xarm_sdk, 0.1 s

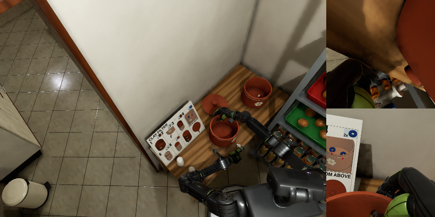R 643 61 149, 3 53 -85, 94 28 21, 18, tips 15 28 124, 21 63 125, 4 60 125, -12 60 122, -28 62 109. L 400 -49 58, 42 -91 1, 2 2 100, 30, tips 13 -15 124, 14 -75 125, 6 -45 63, -11 -43 56, -22 -42 51. Base. Camera -12 384 1645, 48 2 -88, -18 -98 -13
right.set_servo_cartesian([642.8, 61.0, 149.4, 166.1, -29.3, 113.6])
right.set_gripper_position(164)
right.move_thumb(15.0, 28.0, 124.2)
right.move_index(20.9, 62.8, 125.2)
right.move_middle(4.2, 60.1, 125.2)
right.move_ring(-12.4, 60.3, 121.8)
right.move_little(-27.8, 61.8, 109.2)
left.set_servo_cartesian([400.1, -49.2, 58.4, 89.4, 1.8, 24.6])
left.set_gripper_position(263)
left.move_thumb(12.8, -15.4, 124.2)
left.move_index(14.2, -75.4, 125.0)
left.move_middle(6.0, -44.7, 63.1)
left.move_ring(-10.6, -42.7, 55.8)
left.move_little(-22.0, -42.2, 51.1)
base.move(0.0, 0.0, 0.0)

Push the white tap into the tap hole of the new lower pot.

right.set_servo_cartesian([642.6, 61.0, 149.2, 166.1, -29.3, 113.6])
right.set_gripper_position(98)
right.move_thumb(14.9, 32.0, 124.2)
right.move_index(20.9, 58.3, 125.2)
right.move_middle(4.2, 55.1, 125.2)
right.move_ring(-12.4, 55.3, 121.8)
right.move_little(-27.8, 56.8, 109.2)
left.set_servo_cartesian([405.4, -45.4, 57.4, 89.3, 1.8, 24.7])
left.set_gripper_position(127)
left.move_thumb(16.8, -51.6, 113.3)
left.move_index(19.7, -40.4, 113.0)
left.move_middle(6.0, -44.8, 63.1)
left.move_ring(-10.2, -42.5, 55.7)
left.move_little(-21.4, -41.7, 51.2)
